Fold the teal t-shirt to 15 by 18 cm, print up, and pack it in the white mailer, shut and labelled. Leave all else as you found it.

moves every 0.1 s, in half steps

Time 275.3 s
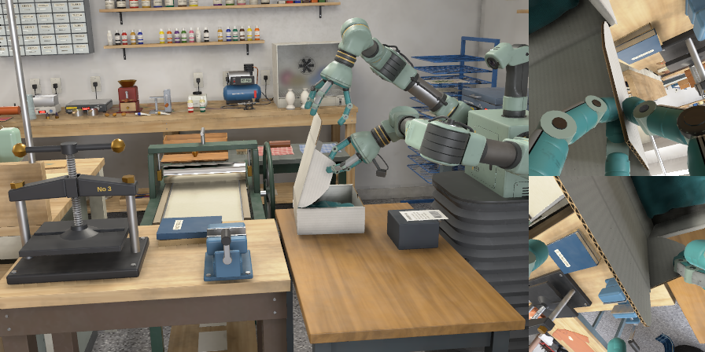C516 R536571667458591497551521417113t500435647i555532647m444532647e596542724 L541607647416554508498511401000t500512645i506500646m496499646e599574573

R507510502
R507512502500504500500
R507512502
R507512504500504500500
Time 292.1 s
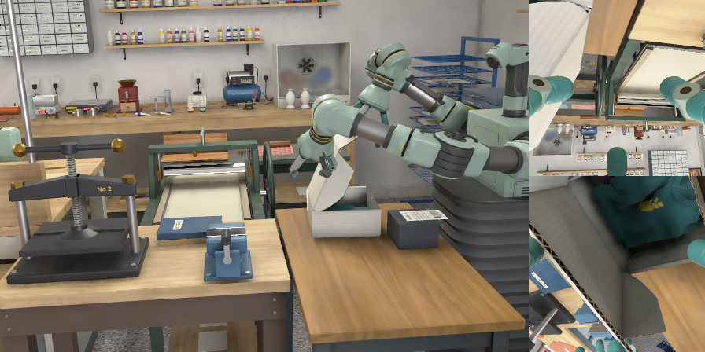C516 R563588667458591499547521414118t500432646i558533647m441533646e595546736 L523599624480570569426536443074t500545647i539477646m461478647e600580569

R507512502
R507514502
R505514503m503501501
R503512503
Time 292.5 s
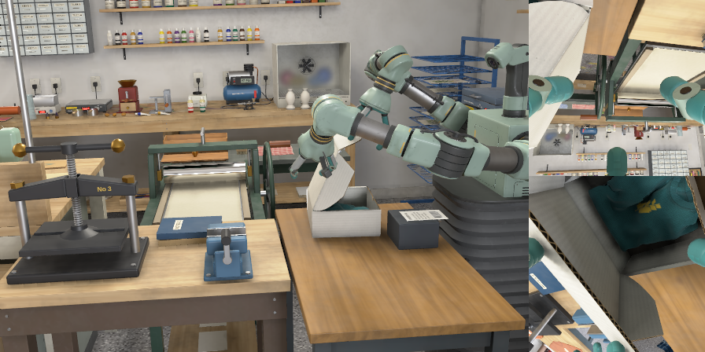C516 R564590667457590499546521414119t500432646i558533647m440533646e594547737 L523599624480570569426536443074t500545647i539477646m461478647e600580569

R502510501t500500501
R502508501
Rm504501501
hold
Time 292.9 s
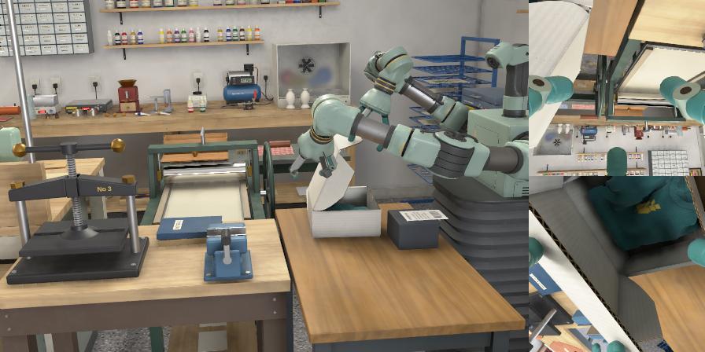C516 R564590667457590499546521414119t500432647i558533647m441534646e594547737 L523599624480570569426536443074t500545647i539477646m461478647e600580569

Rt500501501m505501501
Rt500502500
Rt500501500i502501500m504501501
R501504502
R501506502t500499500m503501501
R501508502
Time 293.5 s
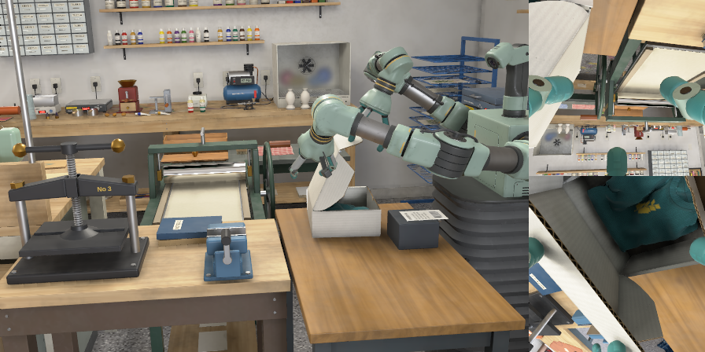C516 R564590667457590499546521414120t500432647i559534647m441534647e594547737 L523599624480570569426536443074t500545647i539477646m461478647e600580569

R501512502
R501514502
R501516502
R501518502
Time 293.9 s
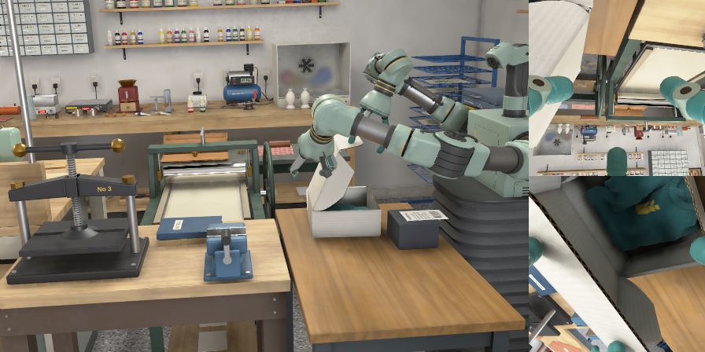C516 R564592667457590499546521414121t500431647i559534647m440534647e593548737 L523599624480570569426535443074t500545647i539477646m461478647e600580569

R499518502t500501500
R499518502
R496518501
R496518501
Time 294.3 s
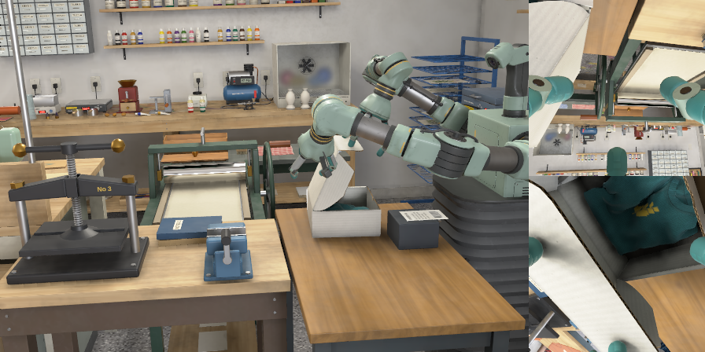C516 R564594667457590499546521414121t500431647i559534647m441535647e592550737 L523599624480570569426536443074t500545647i539477646m461478647e600580569

R494518502
R494516502m503500500
R494516502
R494514502
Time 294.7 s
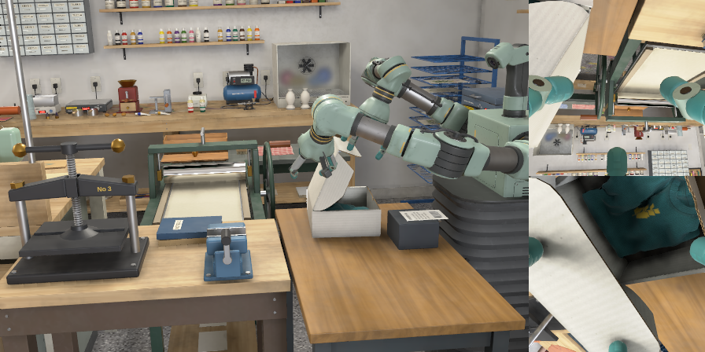C516 R563597667457590499546521414121t500431646i559534647m441535647e591551737 L523599624480570569426536443074t500545647i539477646m461478647e600580569

R494514502
R494516502
R494516502m502499501
R494516502
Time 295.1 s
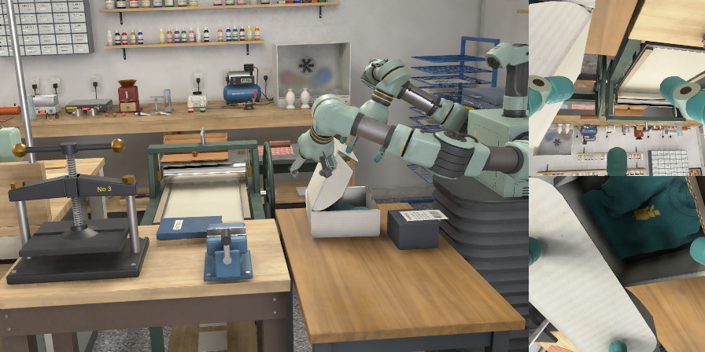C516 R562599667457590500546522414121t500431646i559534647m442535646e591552737 L523599624480570569426535443074t500545647i539477646m461478647e600580569

R493514504
R493514504t500502501
R492512502
R492510502t500503501m500499500
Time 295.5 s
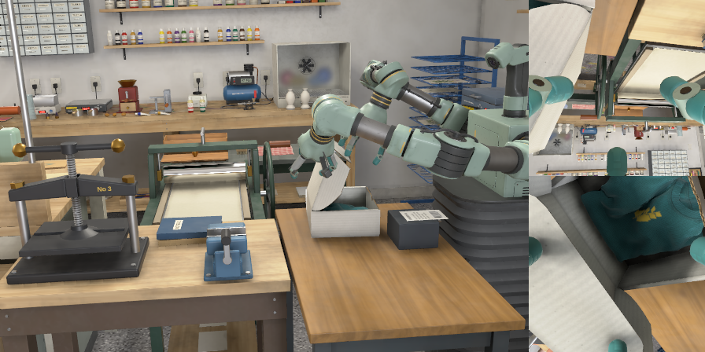C516 R561601667457590500546522414120t500431647i559534647m443534647e590553737 L523599624480570569426536443074t500545647i539477646m461478647e600580569

R494508502m499500500
R497506503m498500499
R497504503
hold
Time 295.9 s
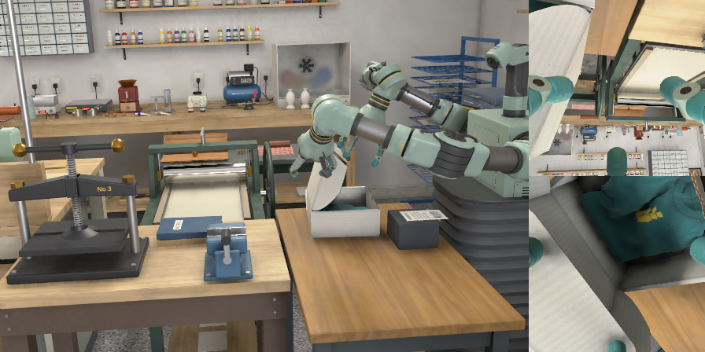C516 R560602667457590500546522414120t500432647i559534647m441534647e589554737 L523599624480570569426536443074t500545647i539477646m461478647e600580569

hold
Rt500501500
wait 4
Rt500501500
Rt500500499
Rt500499500
hold
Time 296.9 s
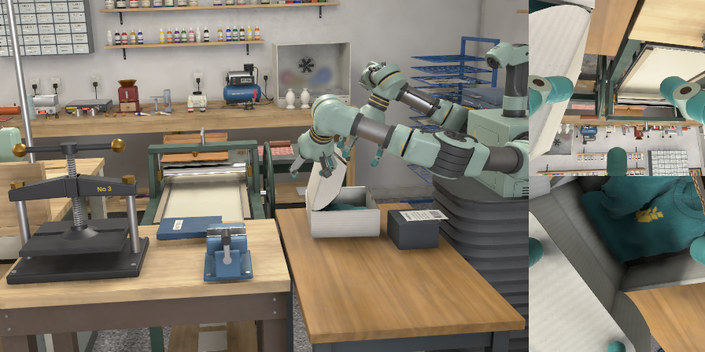C516 R560602667458591500546522414121t500431646i559534647m441534646e589554737 L523599624480570569426536443074t500545647i539477646m461478647e600580569

hold
hold
R501500502t500501500
hold
hold
hold
Rt500501501
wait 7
R501496502t500501500m499501501
R502494501
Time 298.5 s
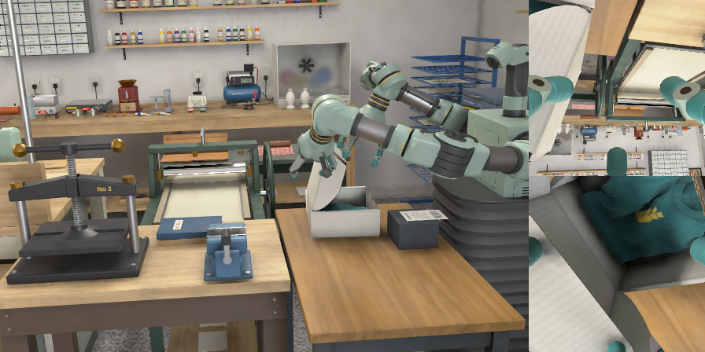C516 R560602667458591500546522414121t500431647i559534647m440534646e589554737 L523599624480570569426536443074t500545647i539477646m461478647e600580569

R505486503
R507482502
R507476502m501500500
R507474502t500500499
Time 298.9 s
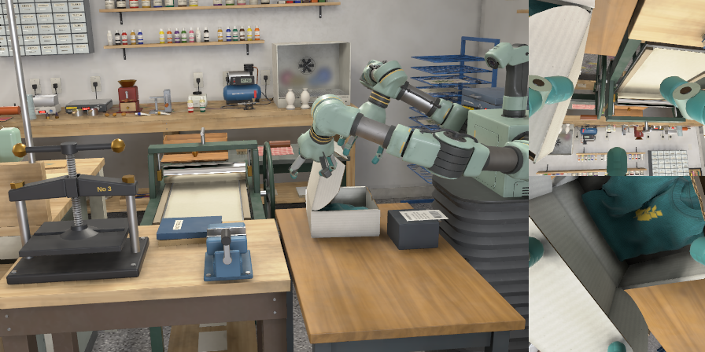C516 R561599667458591500547521414122t500432647i559534647m440535647e590553737 L523599624480570569426536443074t500545647i539477646m461478647e600580569

R507470502t500499499
R505470503t500499500
R502472501m501499499
R499472502
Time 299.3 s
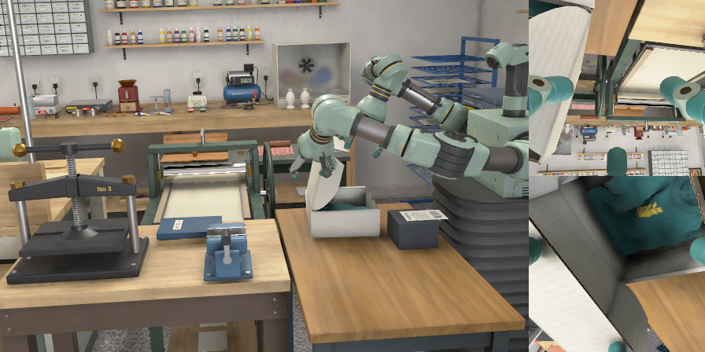C516 R561595667458591499547521414122t500431646i559534647m440535647e592550737 L523599624480570569426536443074t500545647i539477646m461478647e600580569

R496472501
R494470502m500499500
R494470502
R494470502
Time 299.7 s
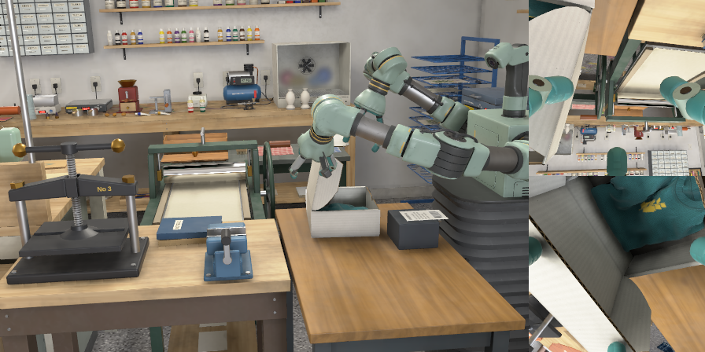C516 R560590667458591499547521414122t500431647i559534647m440534646e593547736 L523599624480570569426536443074t500545647i539477646m461478647e600580569

R495470504m500500501
R497470503
R499468502
R502466501
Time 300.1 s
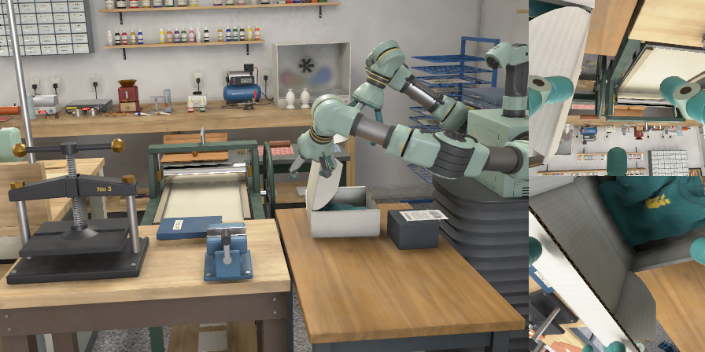C516 R559585667458591500547521414122t500431647i559534647m440534647e595545736 L523599624480570569426536443074t500545647i539477646m461478647e600580569

R504466501
R506468500
R507472502
R509478503t500505500i498499500m503498500
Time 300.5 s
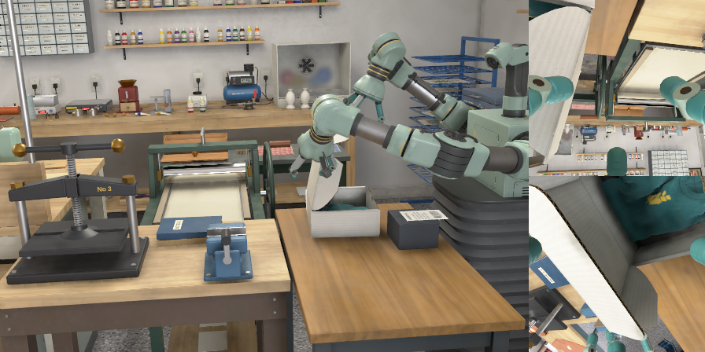C516 R560580667458591499547521414122t500431647i559534647m440534647e597542735 L523599624480570569426536443074t500545647i539477646m461478647e600580569

R514490506498504499500t500512500i491495500m510494500
R524498511497506497500t500511500m510495500
R539508519492512494500t500508500i491495500m510495500
R554516527489516493500t500504500i491495500m510494500
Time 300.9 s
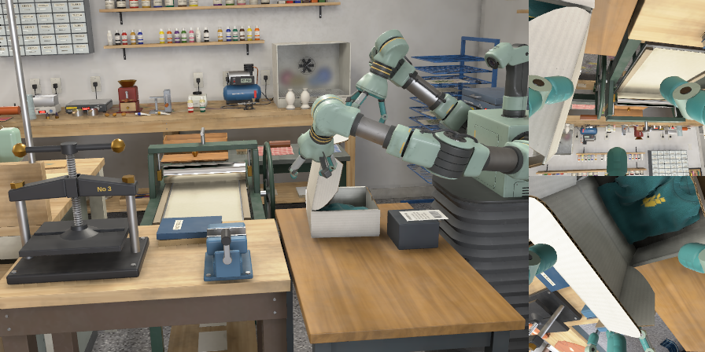C516 R563579668459591499544519412099t500443647i550529647m450529647e598541737 L523599624480570569426536443074t500545647i539477646m461478647e600580569

R565522535486520489500t500504500i491495500m510494500
R568526540484524488500t500505500i491494500m510494500
R568530544481526487500t500507500i490494500m510494500
R564532545481526487500t500508500i490494500m510494500
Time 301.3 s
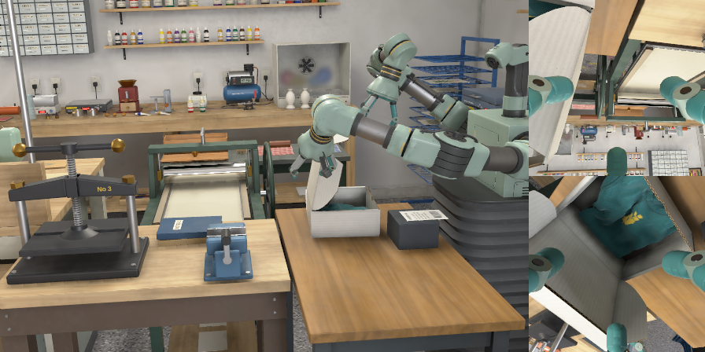C516 R574584674465593496533508406077t500449647i539523647m463521647e597545745 L523599624480570569426536443074t500545647i539477646m461478647e600580569

R552532547483526486500t500511500i489494500m511494500
R539530545484524488500t500512500i490494500m505497500
R523532543486524488500t500512500i494497499m505497500
R511536543486522488500t500505500i498499499m502499500
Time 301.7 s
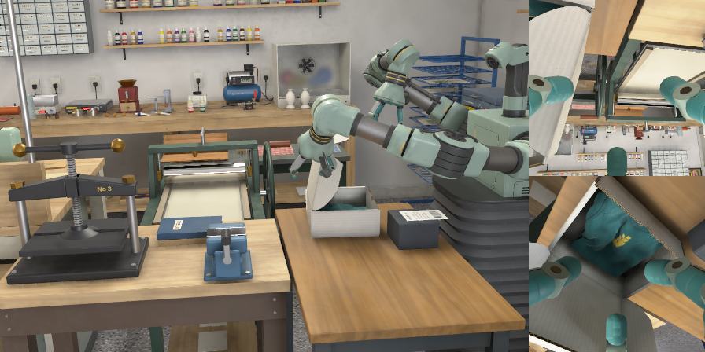C516 R581590682471595491518497402052t500463647i528516647m471516647e596552755 L523599624480570569426536443074t500545647i539477646m461478647e600580569

R505540544486522488500t500506498i489494496m512493496
R502542548484522488500t500503500i499499500m501499500
R502546549484524488500t500507499i493496498m507496498
R503548551484524488500t500516495i484491493m516491493
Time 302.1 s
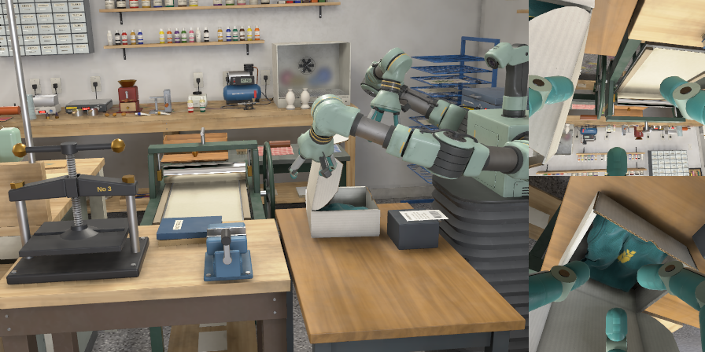C516 R582598690476596486504487401039t500469646i523513645m477513646e595562765 L523599624480570569426536443074t500545647i539477646m461478647e600580569

R502550549484524488500t500501500i500500501m500501500
R502548549484522490500t500495502i509505503m491505503
R503546545486520489500
R503542543487518491500
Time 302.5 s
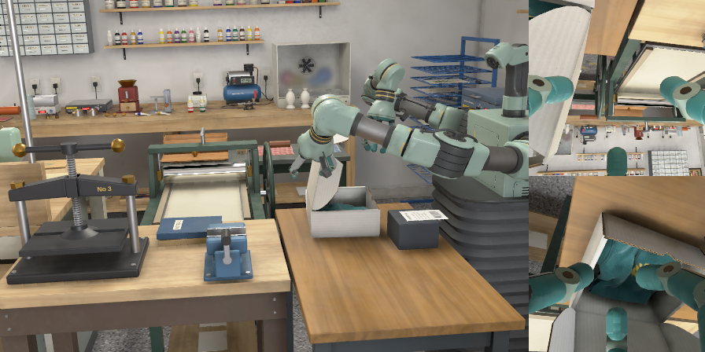C516 R582606698480596480490478403040t500470646i524514646m476514646e598573775 L523599625480570569426536443074t500545647i539477646m461478647e600580569

R503538537489516491500
R503532530491514492500
R503522522494512493500
R502514514
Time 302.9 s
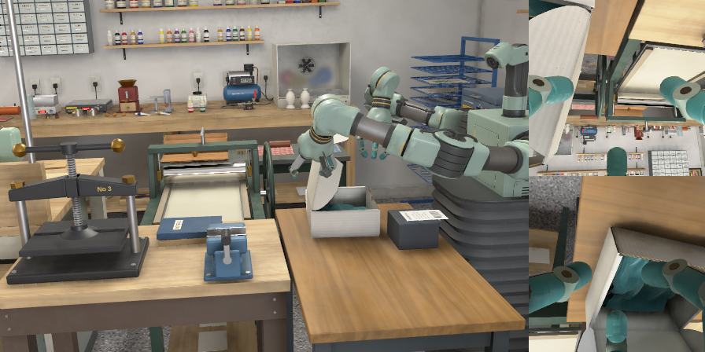C516 R582613704483596476480473406044t500470647i526515646m474515647e602581782 L523599625480570569426535443074t500545647i539477646m461478647e600580569

R502506508498504499500
hold
hold
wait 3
R501498498
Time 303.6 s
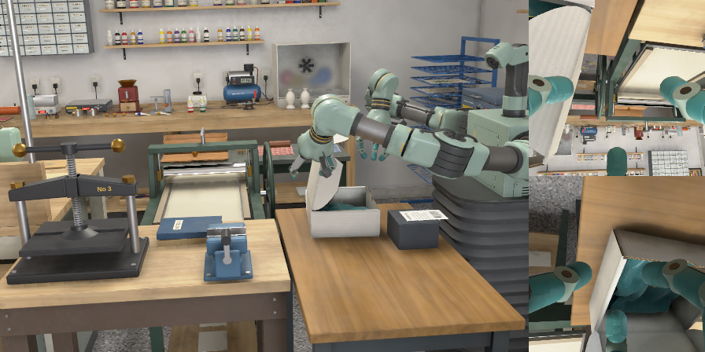C516 R582614705483595475478472407044t500470647i526515646m474515647e602582784 L523599625480570569426535443074t500545647i539477646m461478647e600580569

hold
hold
hold
R501498498501498502500t500504500i497498500m504498500 L505494490498500501500
R503498495501494504500t500505500i496498500 L506490479496502501500
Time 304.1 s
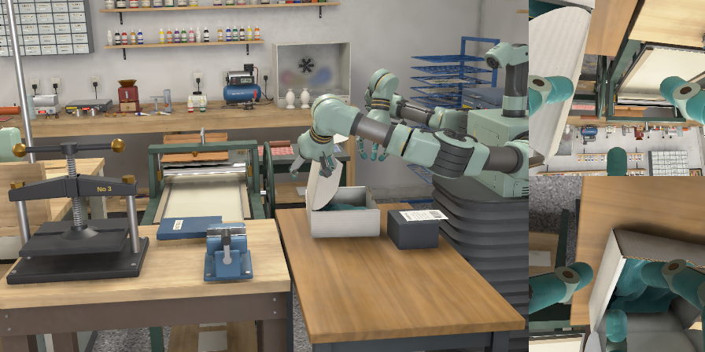C516 R581614704483595475479472406040t500472647i525514646m476514647e602582784 L523599624480570568426535442074t500545647i539477646m461478647e600580569

R502498493504488505500 L509484462493502504500
R501496489504482507500t500503499i496498499m505497499 L511482455491502505500
R500496485507476510500t500510496i488493495m513493494 L515482454489500505500
R499496484508472514500t500503499i497498499m503498499 L520486463487500504500t500496500i496502500m504502500
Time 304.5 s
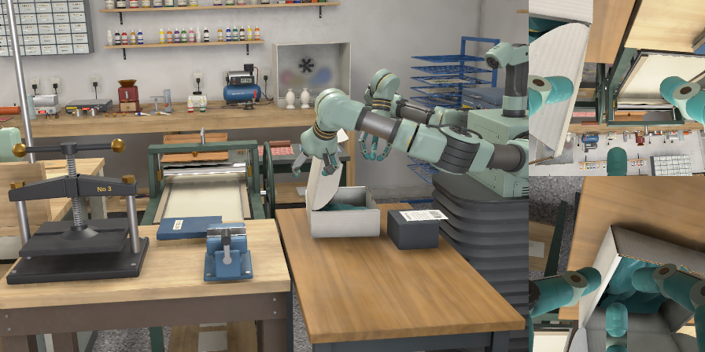C516 R581614703481595476491474404022t500480644i516510644m485509644e601581782 L524597616479573565425530441074t500545647i539477646m461478647e602577567

R499498482509466516500t500497502i503502502m496502502 L535492477485502507500t500488500i490506500m510506500
R497498482510464518500m493504503 L552498491484504509500t500488500i490506500m510506500
R496498480512460517500 L577506498480504510500t500488500i490506500m511506500
R497496478512460519500t500499500 L594510499478504511500i490506500m510506500
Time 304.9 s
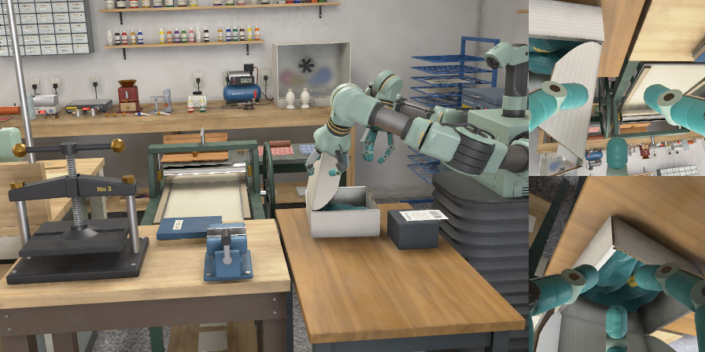C516 R580614699477595477514480403033t500475647i521513647m479512646e600579780 L533597614476579557423520440047t500531647i528484647m473484647e608576559

R497496478512458519500 L608514499476506511500t500493498i492505498m508505498
R497496478512458519500 L613518499477506513500t500497500i498501500m502501500
R496498478512458517500 L607520501477506513500t500495499i495503498m506503498
R494498479512460517500 L595520505477506513500t500487496i484509493m517509493e547492461
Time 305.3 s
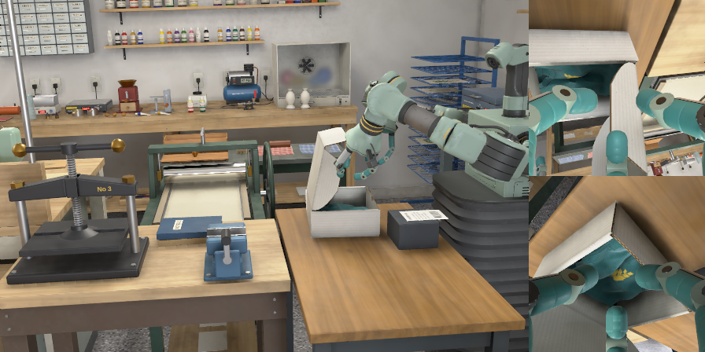C516 R579613695472593478540490409034t500475647i522513647m479512646e598577777 L551601614471584546420505440031t500524646i521488645m480489645e619576547

R492498480512462517500 L579520512478506511500t500497499i496502499m504502499
R492500481515464516500 L567520522478508511500t500504502i504497503m495497503
R492502481517462516500 L559522536478506509500
R489504478518462518500 L555522552476506511500
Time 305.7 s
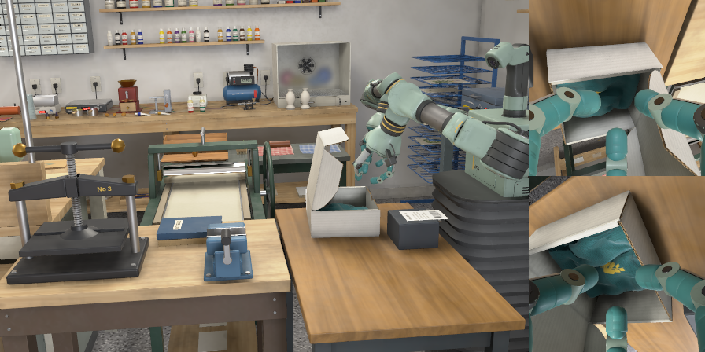C516 R577614692468592479560503420034t500475647i522513647m479512646e596574773 L563605618467587536418492443032t500525647i520488646m480488647e624574544

R487506479518460518500 L553522565476506511500
R485506479518460518500 L549522573478506511500
R485508479520460517500 L543524575480506510500m499500500
R483508478518460518500 L537524574480506510500
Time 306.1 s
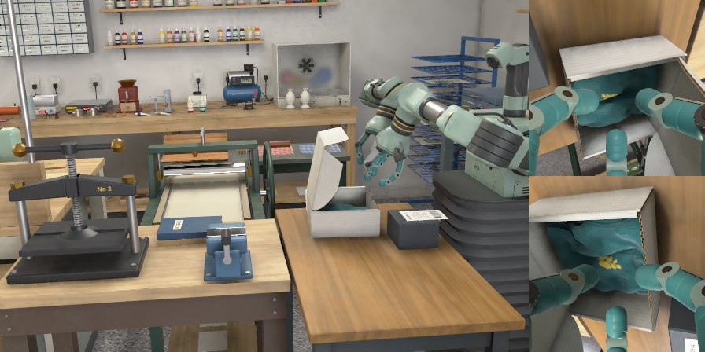C516 R574615688463591481576518438034t500475647i522513647m479512646e594572769 L570609630462589525417479448034t500525647i521487647m479488647e619570550

R482510476518460520500 L530524570480504510500
R481510479518462518500 L521526563482504510500
R482510480518462518500 L510526553484504509500
R480512481517464516500 L497526547483504507500
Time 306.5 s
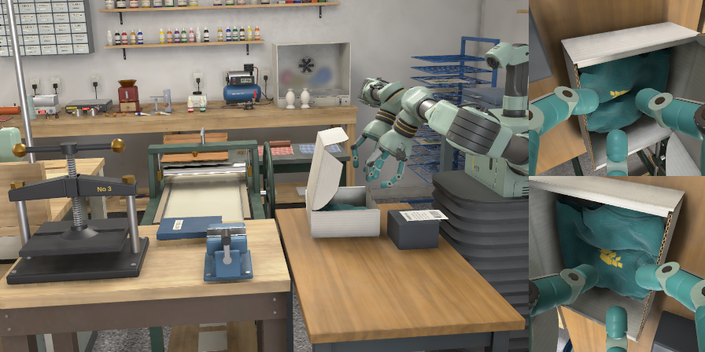C516 R571617684458589481586532459034t500475647i522513647m479512646e592570765 L573614640458589516417469453034t500525647i521487647m478488647e611565561

R478512482520464517500 L484526543483504507500
R476514482522464516500 L473524542485504507500
R474516483522464516500 L463526538485504507500
R470518484522464516500 L459526536485504507500
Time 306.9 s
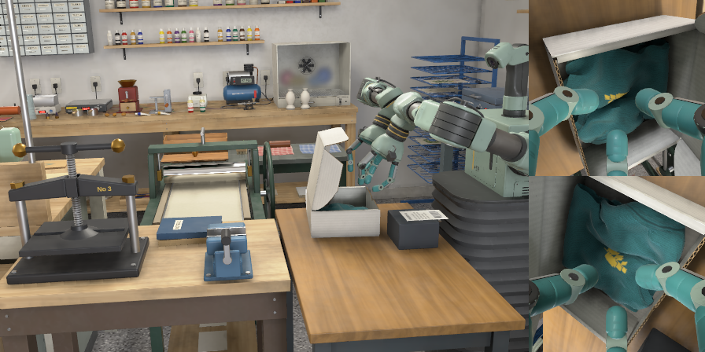C516 R566620681453587482588544483034t500475647i522513647m479512646e591569762 L567619647455589508417462458034t500525647i521487647m478488647e604563571

R468520485521464515500 L454526533487504506500
R466520485521466515500 L452526529489502505500
R467520487519468513500 L455524524493502504500
R465522488517470514500 L457524517495502504500e482512530
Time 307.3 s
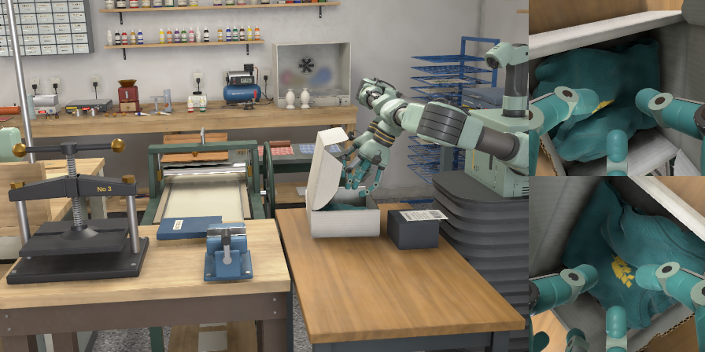C516 R559624678450585483585552507034t500475647i522513647m479512646e589570758 L559624652453588504418458462034t500525647i521487647m478488647e599564580

R467522489514476512500 L462524512
R467522489511480509500 L464526507
R467522489508486506500 L466526504
R465524490507488504500 L465526502
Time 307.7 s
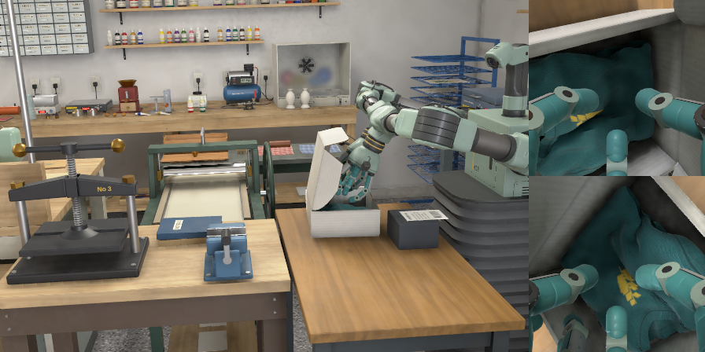C516 R553629676447583482581555520034t500475647i522513647m479512646e588572757 L552629653453588503418457463034t500525647i521487647m478488647e597567583

R466526491507492504500 L466526504
R466528491506492505500 L470526503
R469528493503494503500 L471522502
R469526495503496503500 L475520501
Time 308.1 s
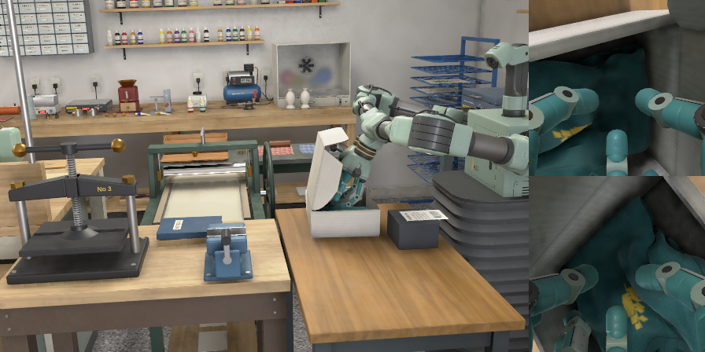C516 R547634675447583483579556526034t500475647i522513647m479512646e586575755 L546633653453588503418457463034t500525647i521487647m478488647e595571585

R477520494502496501500 L482514501
R484512496 L490508501
L496502499
L500500500
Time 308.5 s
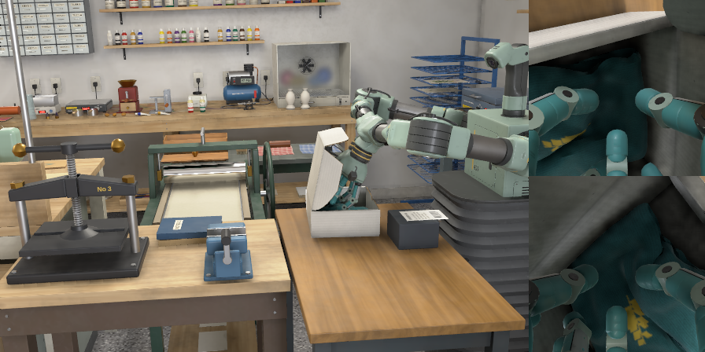C516 R544636674447583483578556527034t500475647i522513647m479512646e585578754 L544635653452588503418457463034t500525647i521487647m478488647e594573586

R502498499
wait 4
L503498497
hold
hold
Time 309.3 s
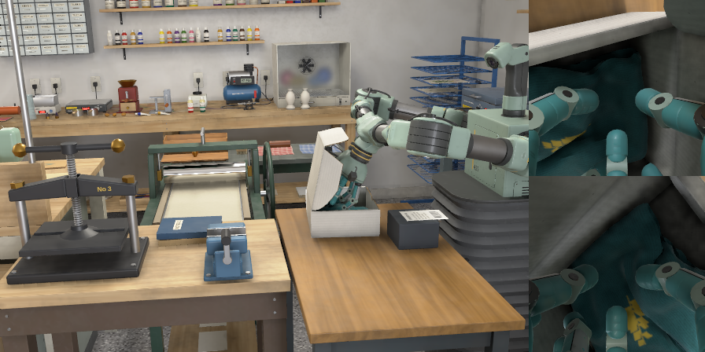C516 R544636674447583483578556527034t500475647i522513647m479512646e585578753 L544635653452588503418457463034t500525647i521487647m478488647e594573585

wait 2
R500500500 L502500499
R499502498 L500502500
R498508499 L498508501
R497512497 L496512501
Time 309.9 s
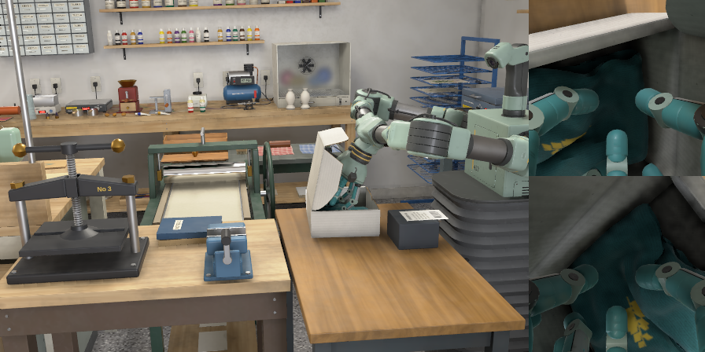C516 R544637674447583483578556527034t500475647i522513647m479512646e585578753 L543636653452588503418457463034t500525647i521487647m478488647e594574585

R493518498 L494516502
R493520498 L492520500
R491522498 L492522500
R491522498 L492524500
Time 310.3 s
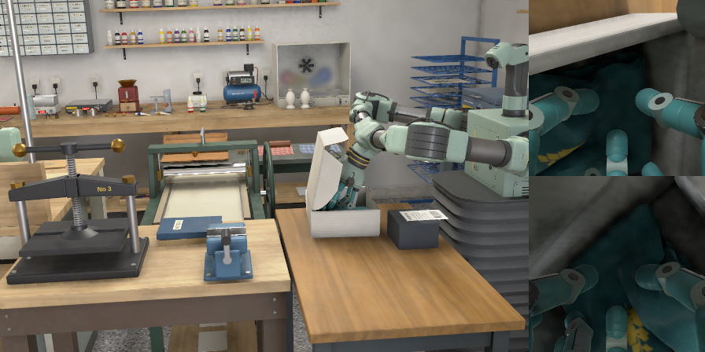C516 R542641674447583483578556527034t500475647i522513647m479512646e584581753 L542640653452588503418457463034t500525647i521487647m478488647e593577586

R491522497 L492524502
R491522497 L492522502
R493520496 L494520500
R493518498 L494518500500498500500
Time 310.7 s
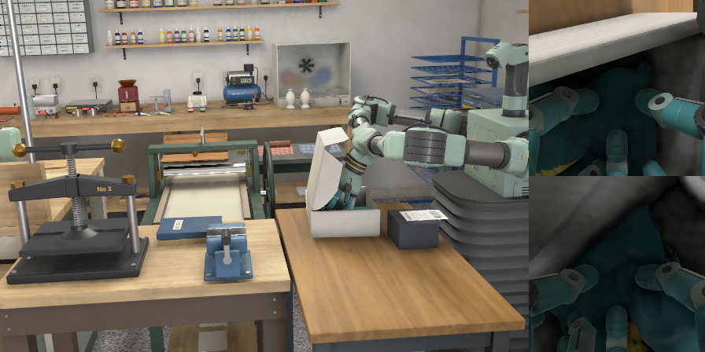C516 R540645673447583483578556527034t500475647i522513647m479512646e583584752 L540644654452588503418457463034t500525647i521487647m478488647e592580587

R496512499501500502500 L496512499
R498508499 L498508501
hold
hold
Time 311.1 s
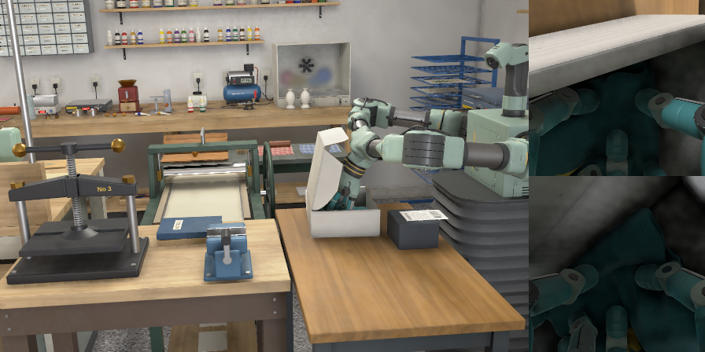C516 R539647673446582483578557527034t500475647i522513647m479512646e583585751 L539646654453588503418457462034t500525647i521487647m478488647e591581587

L502498499
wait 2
L502498499
R502500499 L502502499
R502504499 L502504499
R502506499 L502506499
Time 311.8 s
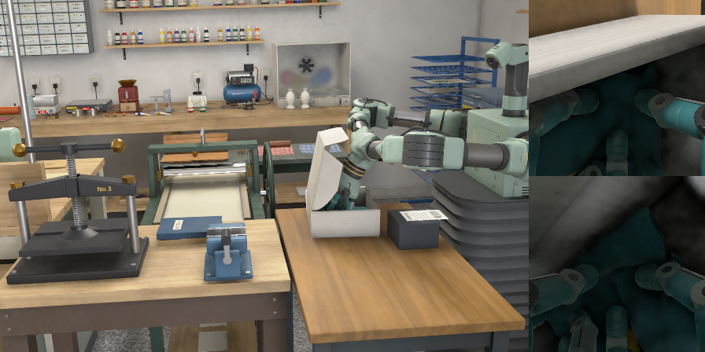C516 R539648673446582483578557528034t500475647i522513647m479512646e583586751 L539647654453588503418457462034t500525647i521487647m478488647e591582587

L502504499
R502502499 L502506499
L502506499i501500500
R502502499
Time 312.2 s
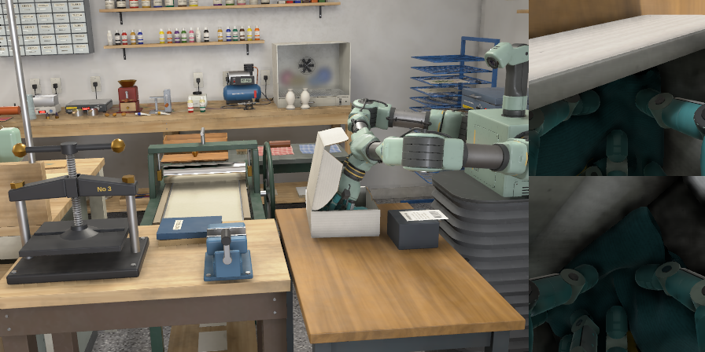C516 R539649673446582483578557528034t500475647i522512647m479512646e583586751 L539649654453588503418457462033t500525647i520488646m478488647e591583587

L502502499
R502502499 Li502499501
Rt500504499i495498499m504498499 L502502499t500496499i497501499m505503498
Rt500511496i486492494m514492494 Lt500490497i490506496m512507495
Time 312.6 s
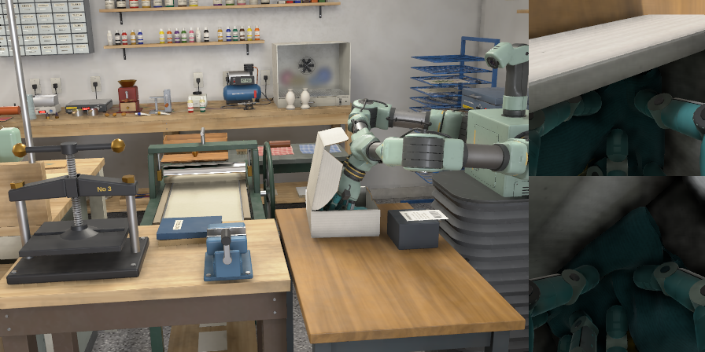C516 R539649673446582483578557528029t500477646i519511646m481511646e582587751 L539649654453588503418457462028t500523646i519490645m481489646e591583587

R502502499t500518492i478488488m522487488 L500502500t500485494i484509492m518510491
Rm518490490 L500502500i487507494m514508493
Rt500505499i494497498m506497498 Lt500496499i495502499m505503499
R502500501t500498503i500502502m500502502 L504500499t500512505i513492507m486491507
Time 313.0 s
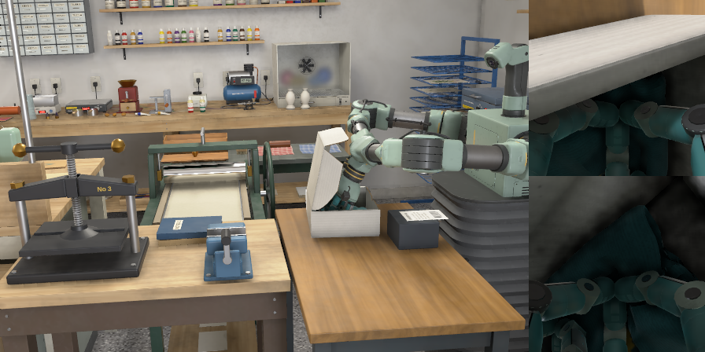C516 R539650673446582483578557528001t500490641i508503640m492503641e582587751 L539650654453588503418457462003t500512642i507496641m493497641e591583587

R502496499t500496503i502503503m498503503 L502496499i515491507m484490507
Rt500498502i500502502m500502502 Li511493504m489493504
R502496499t500500501i499500501m501500501 L502498499i508495503
Rt500502500 Li508495503
Rt500502500i498499500m502499500 Li508495503
